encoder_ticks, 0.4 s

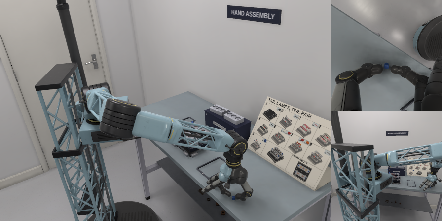R joints 73 75 62 100 -78 61 -128, 640 -356 15, 0 0 -100, -85 53 0, 18, tips 0 -22 158, 30 124 157, 0 19 160, -30 124 157. Torso joints 604. Base. Camera 405 -1268 936, -1 89 -46, 99 -4 -10
2874,2896,2757,3180,1163,2741,589,18,0,-22,158,30,124,157,0,19,160,-30,124,157,604,0,0,2048

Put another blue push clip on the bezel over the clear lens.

2875,2900,2758,3181,1158,2741,591,16,0,-19,158,30,124,158,0,17,160,-30,124,157,603,0,0,2048
